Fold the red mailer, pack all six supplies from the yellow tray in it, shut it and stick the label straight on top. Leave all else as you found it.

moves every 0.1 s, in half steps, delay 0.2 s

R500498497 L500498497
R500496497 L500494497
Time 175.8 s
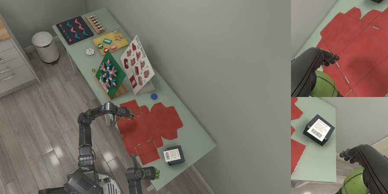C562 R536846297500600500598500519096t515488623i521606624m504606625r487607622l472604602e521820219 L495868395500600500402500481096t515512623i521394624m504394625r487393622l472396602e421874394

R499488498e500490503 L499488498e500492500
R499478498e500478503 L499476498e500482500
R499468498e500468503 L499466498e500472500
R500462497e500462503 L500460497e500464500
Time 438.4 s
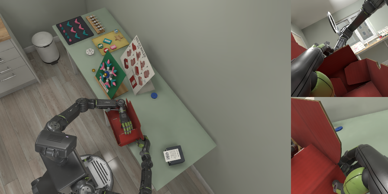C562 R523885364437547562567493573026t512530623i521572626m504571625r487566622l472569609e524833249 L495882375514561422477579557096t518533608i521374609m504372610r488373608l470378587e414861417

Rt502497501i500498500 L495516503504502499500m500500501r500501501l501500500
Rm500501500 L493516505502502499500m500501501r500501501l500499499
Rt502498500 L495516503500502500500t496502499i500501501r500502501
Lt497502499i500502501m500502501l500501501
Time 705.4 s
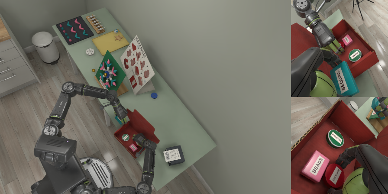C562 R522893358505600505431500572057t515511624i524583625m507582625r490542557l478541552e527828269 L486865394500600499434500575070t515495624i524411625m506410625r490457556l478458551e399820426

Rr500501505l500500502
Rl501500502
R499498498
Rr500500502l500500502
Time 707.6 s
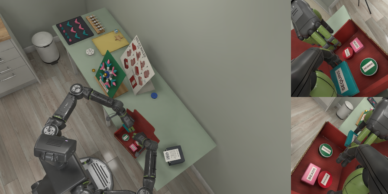C562 R521870352503600503436500577061t515509624i524585625m507585625r490540566l478539559e527815260 L503870380508599508431500573070t515495624i524411625m506410626r490457556l478458551e414819422

R498484460497518502500 L516544488
R499486461497518502500 L510542497e513518494
R498488470498514501500e494488467 L506534501
R496492481498508501500 L503518500t502486500i499508500m501507499
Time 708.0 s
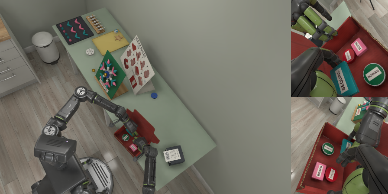C562 R521867343501600502447499585061t515509624i524585625m507585625r490540566l478539559e527813249 L509878375511599511431500572070t515495624i524411625m506410626r490457556l478458551e420823419

R497494492 L500506500
hold
hold
hold
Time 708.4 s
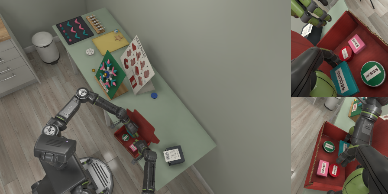C562 R521866338500600500454500589061t515509624i524585625m507585625r490540566l478539559e526811244 L510883375511599511431500572070t515496624i524411625m507411625r490457556l478458551e421824419

R497496500e498510501 L497502500
L497510500
L496518498498498501500
L499518498
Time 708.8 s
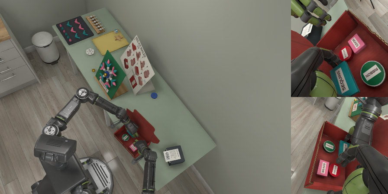C562 R521866338500600500453500588061t515509624i524585625m507585625r490540566l478539559e525812244 L510884375511599511431500572070t516496624i524411625m507411625r490457556l478458551e421825419

L497530500498500501500
L497528500
L497522500t500485500i499507501
L497516500500500500500
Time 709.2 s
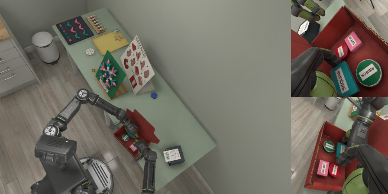C562 R521865338500600500453500588061t515509624i524585625m507585625r490540566l478539559e525812244 L510889375510599510430500572070t516496624i524411625m507411625r490457556l478458551e421829418

L497506500
hold
hold
L497498500t500493500i500504500m500503500
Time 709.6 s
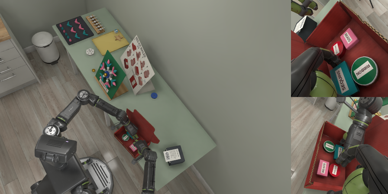C562 R521865338500600500453500588061t515509624i524585625m507585625r490540566l478539559e525812244 L510893375510599510430500572070t516495624i523411626m507411625r490457556l478458551e421831418

Lt501500500i500501500m500501500
Lt500502500i500498500m500498500
Lt500504500i500496500m500496500
Lt499506500i500493500m500493500r500501502l500501501
